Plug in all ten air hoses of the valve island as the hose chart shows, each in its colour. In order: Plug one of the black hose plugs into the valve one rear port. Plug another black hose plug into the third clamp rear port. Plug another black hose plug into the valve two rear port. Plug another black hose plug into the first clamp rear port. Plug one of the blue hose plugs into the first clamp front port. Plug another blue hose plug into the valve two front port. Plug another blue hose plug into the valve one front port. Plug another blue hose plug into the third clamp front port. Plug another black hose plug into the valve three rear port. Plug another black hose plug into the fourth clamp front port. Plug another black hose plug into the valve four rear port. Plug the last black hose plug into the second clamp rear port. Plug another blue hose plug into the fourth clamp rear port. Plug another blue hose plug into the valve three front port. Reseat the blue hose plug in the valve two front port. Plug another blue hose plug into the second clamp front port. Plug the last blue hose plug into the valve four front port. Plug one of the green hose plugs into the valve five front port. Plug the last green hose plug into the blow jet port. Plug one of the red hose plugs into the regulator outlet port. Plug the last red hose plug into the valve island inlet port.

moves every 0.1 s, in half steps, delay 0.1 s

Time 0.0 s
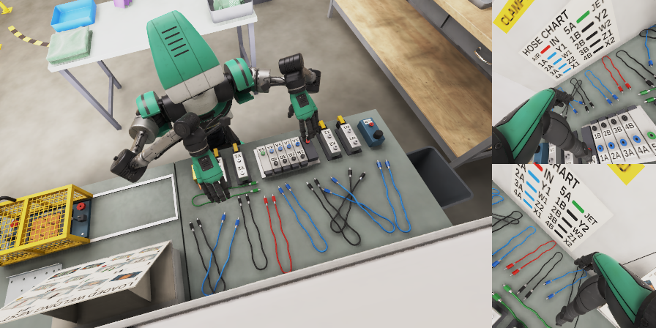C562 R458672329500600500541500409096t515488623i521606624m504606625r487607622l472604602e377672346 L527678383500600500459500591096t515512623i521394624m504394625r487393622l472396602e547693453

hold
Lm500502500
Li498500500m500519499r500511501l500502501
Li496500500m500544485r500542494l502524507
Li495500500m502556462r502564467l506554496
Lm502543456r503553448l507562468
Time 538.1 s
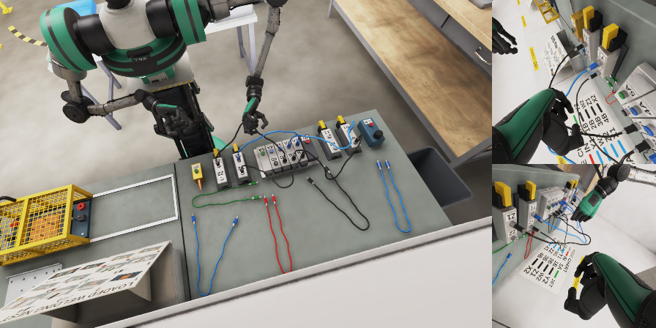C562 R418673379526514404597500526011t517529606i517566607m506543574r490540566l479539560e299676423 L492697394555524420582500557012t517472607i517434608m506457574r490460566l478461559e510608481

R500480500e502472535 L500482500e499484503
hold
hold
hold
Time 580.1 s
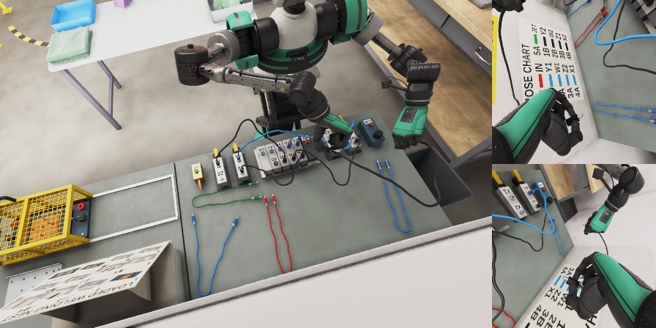C562 R542648339501580440595518525002t518534606i518558608m507545563r490543556l478541551e444612395 L612670356555577468567482572003t518466607i518443608m506455563r490457556l478458551e639670449

R497484502473488482500t500507498i503490493m500501499l500501500 L497480507471502479500
R498486504473488482500t500504499i502492495e461512517 L497482507472506481500
R498486504473490482500t500505498 L497482507475514485500
R498486504475490481500 L497480507477522492500
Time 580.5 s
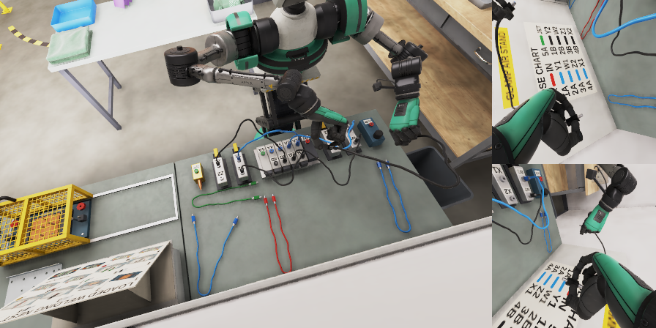C562 R542645339515566427595511530003t518533607i521557607m507546562r490543556l478542551e436615399 L612666356563561453567487573003t518466607i518443608m506455563r490457556l478458551e642671456

R498490504475490481500 L496482508477528494500
R498492504475488481500 L496482508477528494500
R498494504473488482500 L494482509477528494500
R498494504473490482500 L491482508477528494500
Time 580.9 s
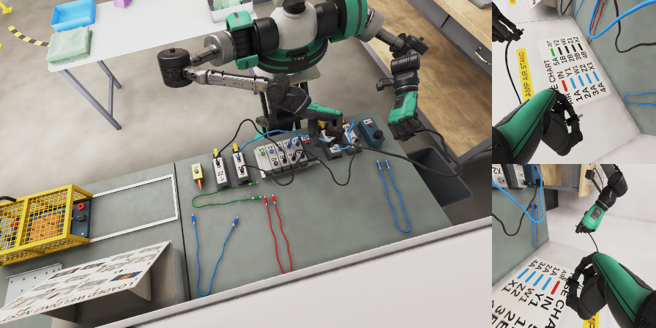C562 R543642340529550418593504535003t517533607i519557607m507546562r490543556l478542551e429620402 L611662357555549433579495561003t518466606i518443608m506455563r490457556l478458551e646670467

R498496504477490484500 L490486507479526495500
R498498504481492486500 L492488506482522495500
R498500501486494490500 L495490503488516496500
R500500500490496492500 L497492502492510498500
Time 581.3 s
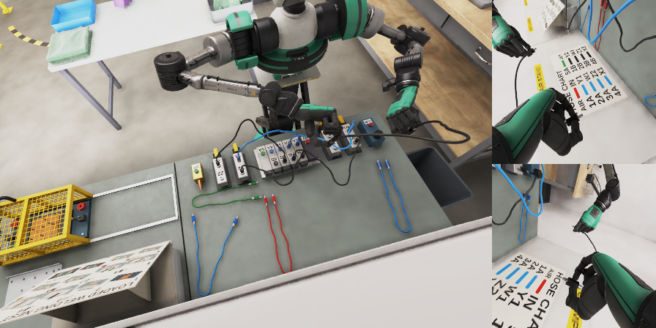C562 R543641340538533414591501541003t517533607i519557607m507546562r490543556l478542551e425625403 L609658358544537418588499548002t518466606i518443608m506455563r490457556l478458551e649667475

R500500500 L498496501
L498498501497502499500
Rt501507497i500494496m500499501
hold
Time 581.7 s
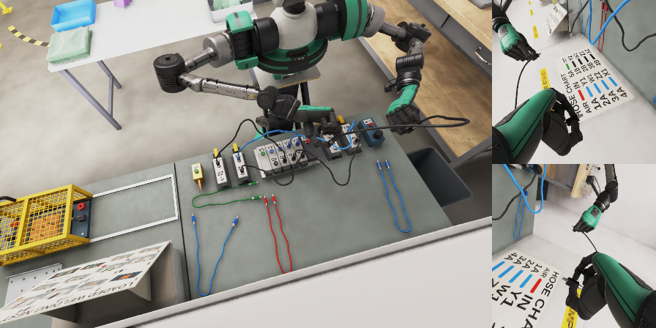C562 R543641340540529413591500542003t517533607i519557607m507546562r490543556l478542551e425626404 L608657358542534416590500545002t518466606i518443608m506455563r490457556l478458551e649667476

hold
hold
hold
hold
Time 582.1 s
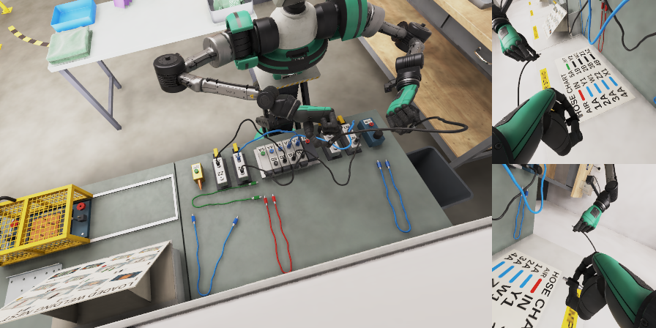C562 R543641340540530413591500542003t517533607i518558607m507545563r490543556l478542551e425625404 L608657358542534416589500545002t518466606i518443608m506455563r490457556l478458551e649667476

hold
hold
hold
hold
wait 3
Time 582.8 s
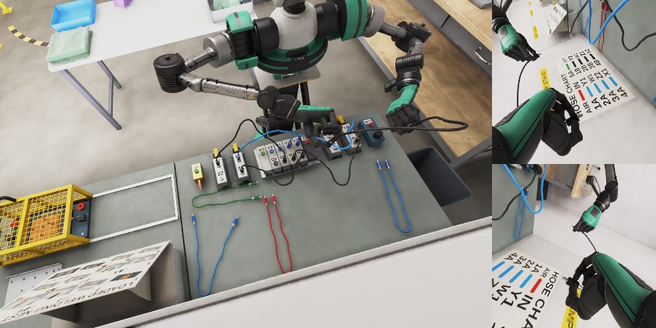C562 R543641340540530413591500542003t517533607i518558607m507545563r490543556l478542551e425625404 L608657358542534416589500545002t518466606i518443608m506455563r490457556l478458551e649667476

Lt502484492i504518488
hold
hold
hold
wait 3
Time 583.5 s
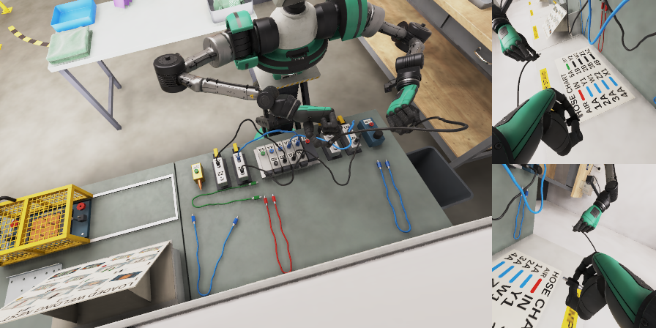C562 R543641340540530413591500542003t517533607i518558607m507545563r490543556l478542551e425625404 L608657358542534416589500545002t519466606i519443608m506455563r490457556l478458551e649667476

Rt502507496i501494497
hold
hold
hold
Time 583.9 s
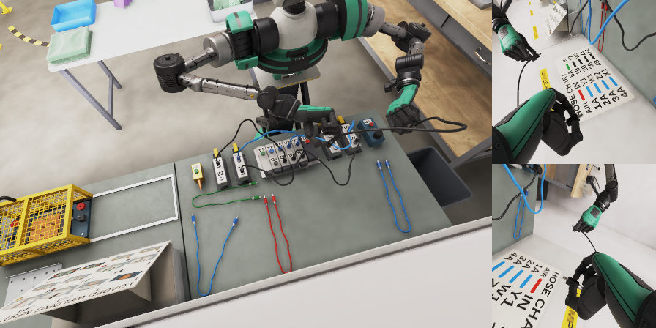C562 R543641340540530413591500542002t518534606i518558607m507545563r490543556l478542551e425625404 L608658358542534416589500545002t519466606i519443608m506455563r490457556l478458551e649667476

hold
hold
hold
hold
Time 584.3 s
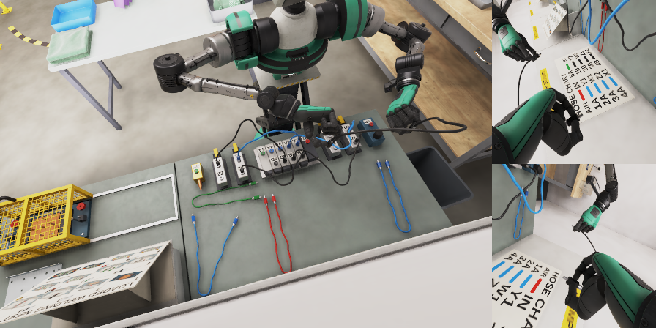C562 R543641340540530413591500542002t519534606i518558607m507545563r490543556l478542551e425625404 L608657358542534416589500545002t519466606i519443608m506455563r490457556l478458551e649667476

hold
hold
hold
hold
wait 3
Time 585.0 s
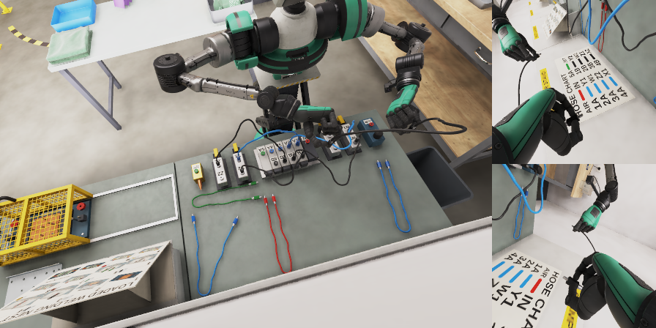C562 R543641340540530413591500542002t519534606i518558607m507545563r490543556l478542551e425625404 L608657358542534416589500545002t519466606i519443608m506455563r490457556l478458551e649667476

hold
hold
hold
hold
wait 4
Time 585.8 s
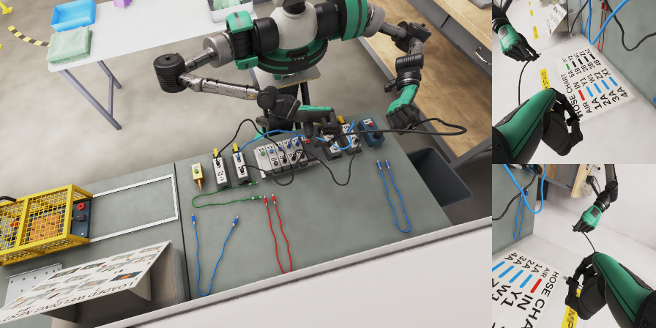C562 R543641340540530413591500542002t519534606i518558607m507545563r490543556l478542551e425625404 L608657358542534416589500545002t519466606i519443608m506455563r490457556l478458551e649667476

hold
hold
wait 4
Lt502484493i504518487
hold
